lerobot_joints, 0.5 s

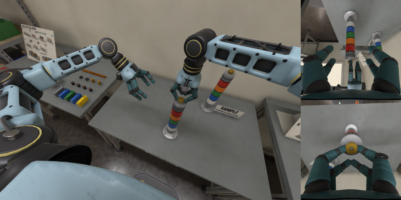R joints 108 6 -102 78 109 -84 -21, 473 36 340, 0 0 -100, 0 100 0, 21, tips 19 -17 130, 19 20 131, -19 6 126, -19 -6 127. L joints 62 73 -59 108 121 -71 -150, 448 201 336, 3 -70 -72, 100 4 0, 80, tips 19 48 131, 19 -48 131, -19 -48 131, -19 48 131. Torso joints 754. Base. Camera 123 34 709, 57 26 -78, 41 -91 0
{"right_j1.pos": 107.9, "right_j2.pos": 6.1, "right_j3.pos": -102.1, "right_j4.pos": 77.6, "right_j5.pos": 109.3, "right_j6.pos": -84.4, "right_j7.pos": -21.2, "right_grip.pos": 19, "right_thumb_x.pos": 18.6, "right_thumb_y.pos": -17.3, "right_thumb_z.pos": 129.8, "right_index_x.pos": 18.6, "right_index_y.pos": 20.3, "right_index_z.pos": 130.8, "right_middle_x.pos": -18.6, "right_middle_y.pos": 6.3, "right_middle_z.pos": 126.1, "right_ring_x.pos": -18.6, "right_ring_y.pos": -6.1, "right_ring_z.pos": 126.6, "left_j1.pos": 62.0, "left_j2.pos": 72.9, "left_j3.pos": -59.2, "left_j4.pos": 107.8, "left_j5.pos": 120.7, "left_j6.pos": -71.3, "left_j7.pos": -149.9, "left_grip.pos": 71, "left_thumb_x.pos": 18.9, "left_thumb_y.pos": 47.8, "left_thumb_z.pos": 131.0, "left_index_x.pos": 18.6, "left_index_y.pos": -48.1, "left_index_z.pos": 131.2, "left_middle_x.pos": -18.6, "left_middle_y.pos": -47.8, "left_middle_z.pos": 131.4, "left_ring_x.pos": -18.6, "left_ring_y.pos": 47.9, "left_ring_z.pos": 131.1, "t1.pos": 754.2, "forward.pos": 0.0, "left.pos": 0.0, "turn_left.pos": 0.0}

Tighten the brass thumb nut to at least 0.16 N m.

{"right_j1.pos": 109.7, "right_j2.pos": 7.4, "right_j3.pos": -103.9, "right_j4.pos": 79.5, "right_j5.pos": 111.1, "right_j6.pos": -83.3, "right_j7.pos": 2.9, "right_grip.pos": 6, "right_thumb_x.pos": 18.6, "right_thumb_y.pos": -6.6, "right_thumb_z.pos": 126.0, "right_index_x.pos": 18.6, "right_index_y.pos": -0.4, "right_index_z.pos": 122.9, "right_middle_x.pos": -18.6, "right_middle_y.pos": 1.7, "right_middle_z.pos": 123.9, "right_ring_x.pos": -18.6, "right_ring_y.pos": -1.4, "right_ring_z.pos": 124.7, "left_j1.pos": 62.1, "left_j2.pos": 72.9, "left_j3.pos": -59.2, "left_j4.pos": 107.8, "left_j5.pos": 120.7, "left_j6.pos": -71.4, "left_j7.pos": -149.8, "left_grip.pos": 72, "left_thumb_x.pos": 18.9, "left_thumb_y.pos": 47.8, "left_thumb_z.pos": 131.0, "left_index_x.pos": 18.6, "left_index_y.pos": -47.9, "left_index_z.pos": 131.2, "left_middle_x.pos": -18.6, "left_middle_y.pos": -48.0, "left_middle_z.pos": 131.3, "left_ring_x.pos": -18.6, "left_ring_y.pos": 48.1, "left_ring_z.pos": 131.1, "t1.pos": 753.6, "forward.pos": -0.1, "left.pos": -0.1, "turn_left.pos": 0.0}
